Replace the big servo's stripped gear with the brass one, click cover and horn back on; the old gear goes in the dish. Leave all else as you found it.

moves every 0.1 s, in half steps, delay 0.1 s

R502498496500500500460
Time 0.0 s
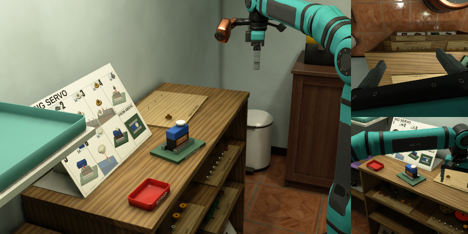C525 R574621614500600500480500402110

R487498485500490500460
R463500466500476500460
R435504441500462500478
R414508425500454500500
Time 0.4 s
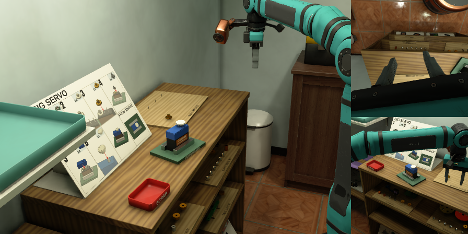C525 R571621611500600500487500401054

R404516415500452500500
R398520412499450502500
R397526410499450502500
R397528410499450502500
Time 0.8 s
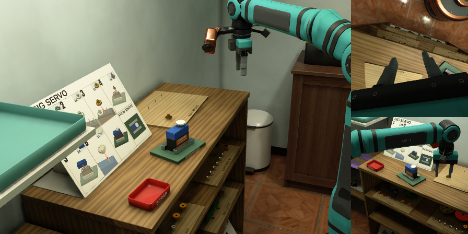C525 R555624598501600500515500401054

R396530409499452502500
R397530410499452502500
R397530410499452502500
R396532411499452502500
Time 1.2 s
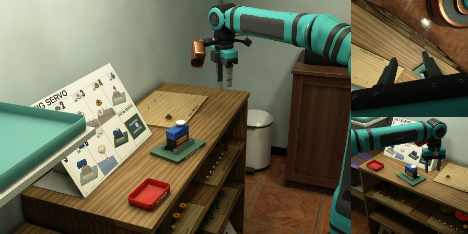C525 R538629584501600500541500409054

R396530409499452502500
R395528411499452502500
R396526409499450502500
R396522409497450501500
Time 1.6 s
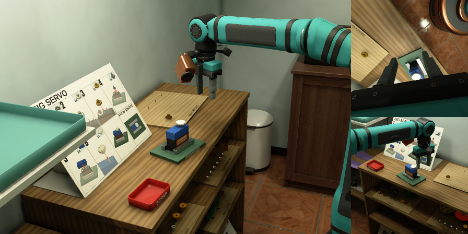C525 R521634570501600501564500423054

R402518414497460501500
R411510423
R434504443499490502500
R461500465
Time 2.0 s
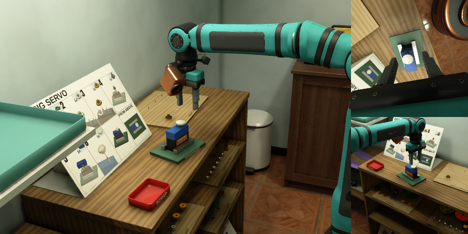C525 R507637558501600500578499438054

hold
hold
hold
hold
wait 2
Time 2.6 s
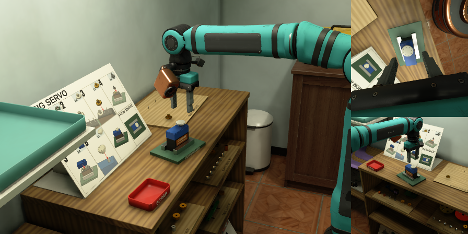C525 R502637553500600500579500439054

R503496499
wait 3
R501502498
R496530500
R491562500
R491580500
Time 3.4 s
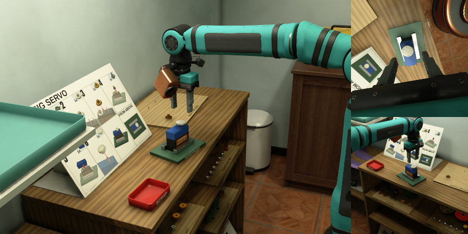C525 R502638554500600500579500439054

R494572499
R498546499
R501522498
hold
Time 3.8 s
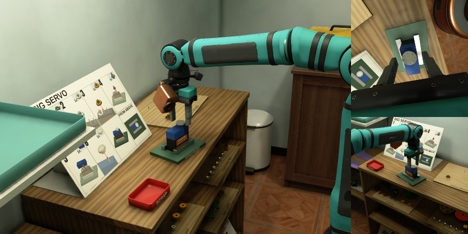C525 R500650554500600500579500439054

hold
hold
R503498499500500500460
R503498499500500500460
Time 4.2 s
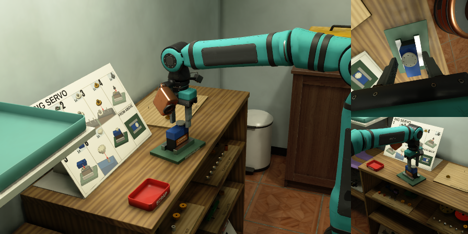C525 R500651554500600500579500439054

R503498499500500500460
R501498498500500500469
R501496498
R501490498
R501482498
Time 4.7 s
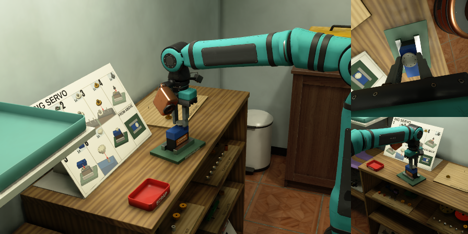C525 R500651554500600500579500439030

R501470498
R503462499
R503470499
R504482497
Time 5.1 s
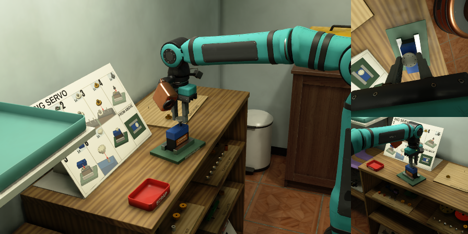C525 R500647554500600500579500439030

hold
R501496498
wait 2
R509498469
R514500435
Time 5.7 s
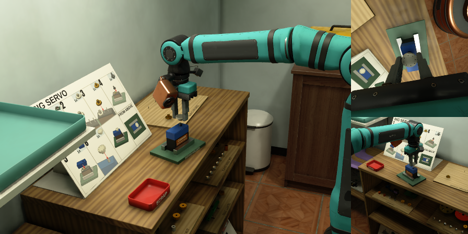C525 R500646554500600500579500439030

R514506400
R504516382
R487534380
R475554387
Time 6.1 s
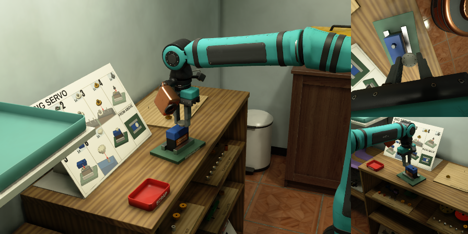C525 R502647541500600501579500439030

R465576403
R460588418
R458594435
R462590450
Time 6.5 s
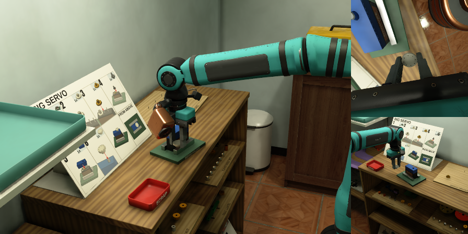C525 R497657525501600501579500439030

R475574470
R487556485
R498532495
hold
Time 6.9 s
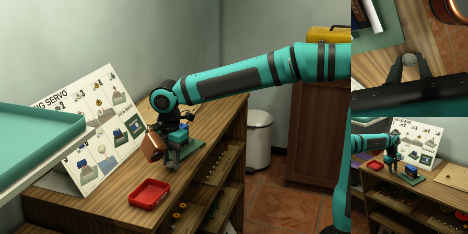C525 R491671518501600500579500439030

hold
hold
hold
R502500501500500500526
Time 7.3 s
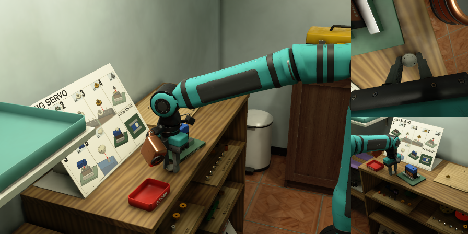C525 R491673518500600500579500439030

hold
hold
R501496498
R501494498
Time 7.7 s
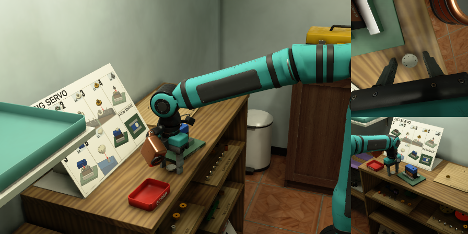C525 R491673518500600500579500439056

R501482498
R501464503
R495436520
R490412542
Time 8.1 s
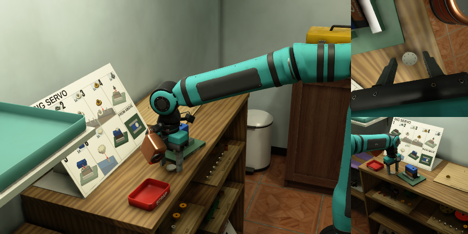C525 R491670518500600500579500439056

R494398566
R504398587
R521410604
R535428615
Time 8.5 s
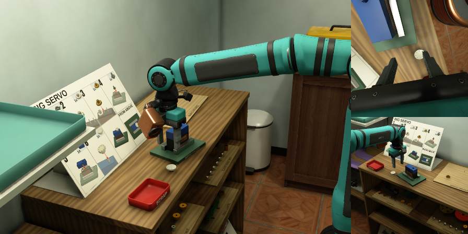C525 R490654529500600499579500439056

R539452615
R538472603
R526486570
R515494537
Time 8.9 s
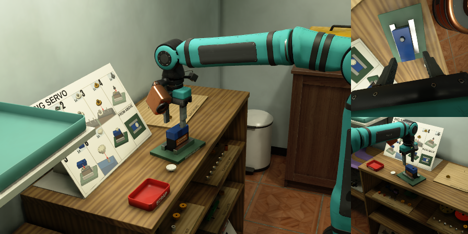C525 R496647547500600499579500439056

hold
R504498502
hold
hold
R501524498
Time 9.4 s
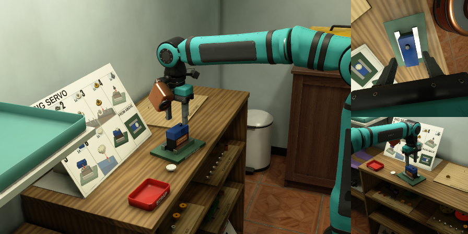C525 R497646550500600500579500439056

R501548498
R501562498
R501554498
R503534499
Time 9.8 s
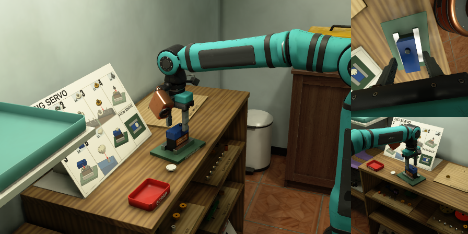C525 R497654550500600500579500439056

hold
hold
R501498498
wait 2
R501498498500500500460
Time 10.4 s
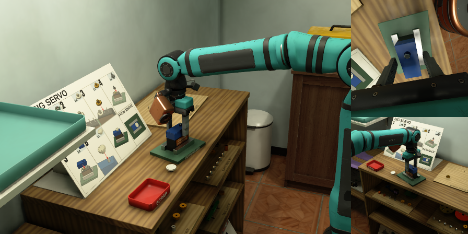C525 R497657550500600500579500439056

R501498498500500500460
R501498498500500500460
R501498498502500501464
hold
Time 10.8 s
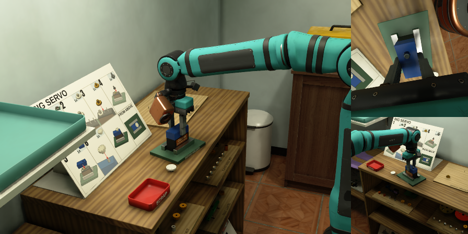C525 R497657550500600500579500439035

hold
R501494498
R501488498
R501476498
R501460498
R503446499
R503440499
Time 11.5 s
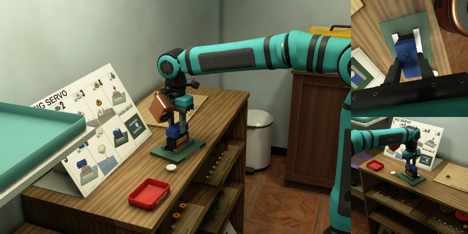C525 R497654550500600500579500439035

R503446499
R501462498
hold
hold
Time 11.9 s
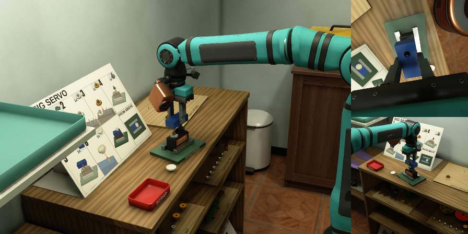C525 R497646550500600500579500439035

hold
R503498499
R500498496
R484494479
R465492458
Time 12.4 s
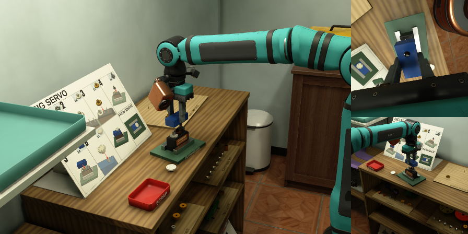C525 R497645550500600500579500439035

R445504435
R433524423
R430546419
R431562422
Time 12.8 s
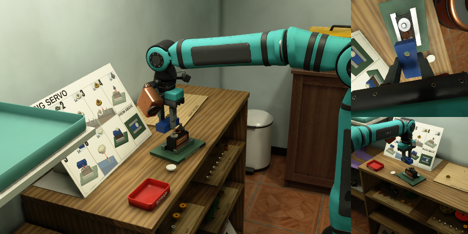C525 R488647540500600501579500439035

R438574427
R443582434
R457586448
R470582461
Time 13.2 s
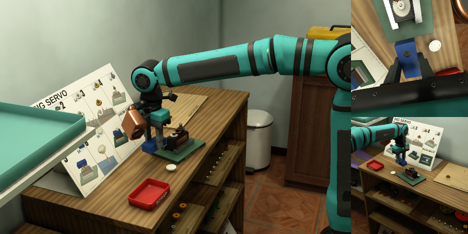C525 R477659529501600501579500439035

R486570480
R494554490
R499532497
hold
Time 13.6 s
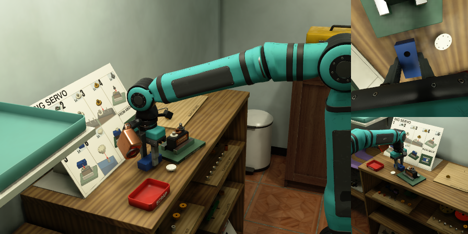C525 R474671525500600500579500439035

hold
hold
R501500498500500500521
hold
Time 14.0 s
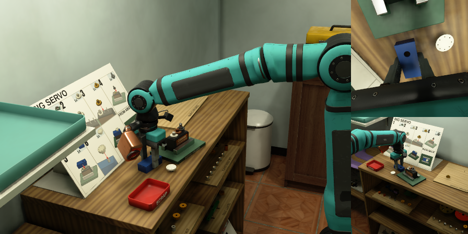C525 R474672525500600500579500439038

hold
hold
R503484499
R503462499
R515440514
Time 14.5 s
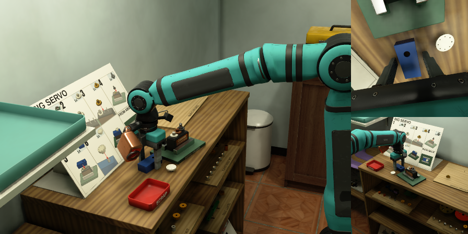C525 R474672525500600500579500439056

R536430540
R560426565
R575422583
R583422590
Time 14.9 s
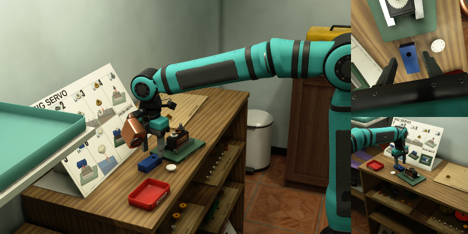C525 R479662530500600500579500439056

R588424594
R586434593
R581448589
R564468569
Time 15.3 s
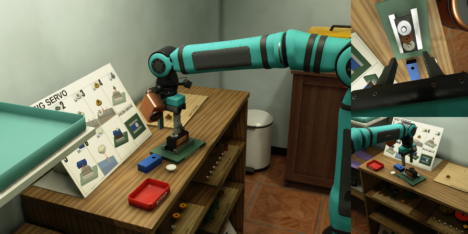C525 R492650545499600500579500439056

R540484542
hold
hold
hold
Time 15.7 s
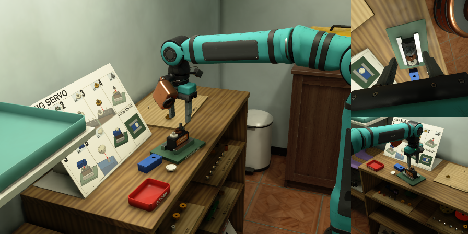C525 R500646554500600500579500439056

hold
R501516498500500500478
R501532498
R501540498
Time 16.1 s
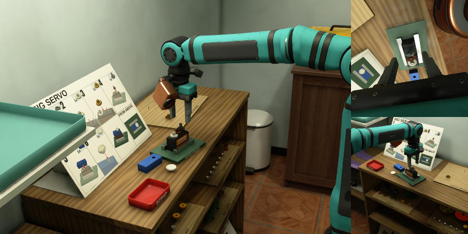C525 R500647554500600500579500439041

R503534499
R503520499
hold
hold
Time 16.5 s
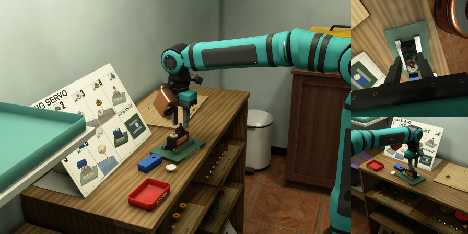C525 R500653554500600500579500439034

hold
R501498498
hold
R501498498500500500466
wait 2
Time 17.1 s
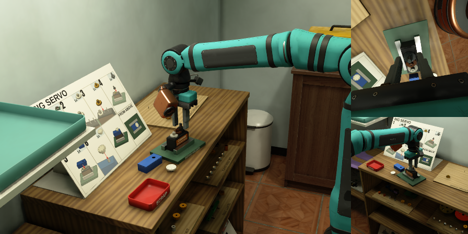C525 R500653554500600500579500439033

hold
R501494498
R501484498
R501470498
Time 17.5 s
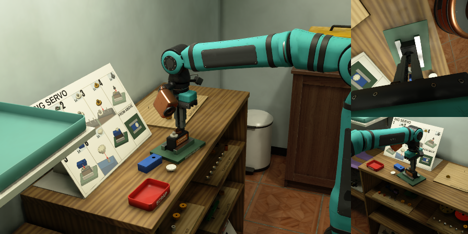C525 R500653554500600500579500439008

R503454499
R503452499
hold
hold
